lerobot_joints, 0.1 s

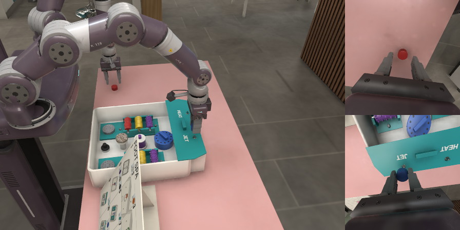R joints -7 55 11 71 0 43 7, 557 -127 948, 0 0 -100, -1 100 0, 31. L joints 47 30 59 94 -7 -3 51, 237 378 834, 0 -1 -100, -100 -2 0, 50. Torso joints 802. Base. Camera 380 -839 1637, 10 75 -66, 99 -13 0
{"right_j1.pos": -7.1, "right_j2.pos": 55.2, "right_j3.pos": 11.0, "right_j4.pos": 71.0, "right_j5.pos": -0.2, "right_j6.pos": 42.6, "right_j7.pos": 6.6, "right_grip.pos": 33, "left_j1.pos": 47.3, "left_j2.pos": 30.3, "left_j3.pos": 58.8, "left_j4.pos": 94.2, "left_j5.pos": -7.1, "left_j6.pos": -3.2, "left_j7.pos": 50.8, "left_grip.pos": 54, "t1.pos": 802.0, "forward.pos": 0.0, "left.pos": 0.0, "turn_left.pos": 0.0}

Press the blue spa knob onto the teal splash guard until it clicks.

{"right_j1.pos": -7.7, "right_j2.pos": 55.3, "right_j3.pos": 11.1, "right_j4.pos": 71.0, "right_j5.pos": -0.1, "right_j6.pos": 42.5, "right_j7.pos": 7.1, "right_grip.pos": 25, "left_j1.pos": 48.0, "left_j2.pos": 32.3, "left_j3.pos": 61.2, "left_j4.pos": 89.8, "left_j5.pos": -4.4, "left_j6.pos": -3.4, "left_j7.pos": 47.3, "left_grip.pos": 54, "t1.pos": 802.0, "forward.pos": 0.1, "left.pos": 0.1, "turn_left.pos": 0.0}
